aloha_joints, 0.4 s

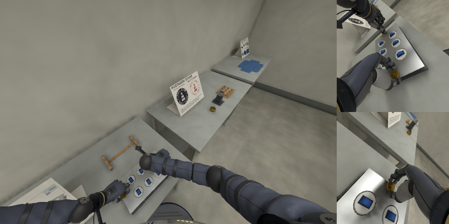R joints 31 0 -79 76 -2 -102 117, 422 28 62, 0 0 -100, 71 -70 0, 22, tips 7 28 123, 25 66 125, 7 65 125, -9 40 60, -21 40 54. L joints 26 71 -99 119 -28 -27 76, 242 235 61, 1 1 -100, -73 69 0, 23, tips 20 -26 124, 24 -65 126, 6 -64 124, -10 -40 60, -21 -40 54. Torso joints 936. Base. Camera 131 -2 799, 70 -3 -71, -4 -100 0
[0.445, 1.245, -1.728, 2.084, -0.490, -0.465, 1.322, 0.24, 0.020, -0.026, 0.124, 0.024, -0.065, 0.126, 0.006, -0.064, 0.124, -0.010, -0.040, 0.060, -0.021, -0.040, 0.054, 0.543, -0.008, -1.386, 1.332, -0.038, -1.774, 2.044, 0.23, 0.007, 0.028, 0.123, 0.025, 0.066, 0.125, 0.007, 0.065, 0.125, -0.009, 0.040, 0.060, -0.021, 0.040, 0.054, 0.936, 0.000, 0.000, 0.000]

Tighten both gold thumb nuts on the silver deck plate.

[0.256, 1.147, -1.617, 2.152, -0.523, -0.963, 1.714, 0.32, 0.016, -0.026, 0.124, 0.023, -0.068, 0.125, 0.007, -0.068, 0.124, -0.010, -0.040, 0.064, -0.022, -0.039, 0.058, 0.540, -0.029, -1.369, 1.308, -0.037, -1.798, 2.069, 0.37, 0.012, 0.021, 0.123, 0.025, 0.071, 0.125, 0.006, 0.071, 0.125, -0.009, 0.040, 0.063, -0.021, 0.040, 0.057, 0.936, 0.000, 0.000, 0.000]
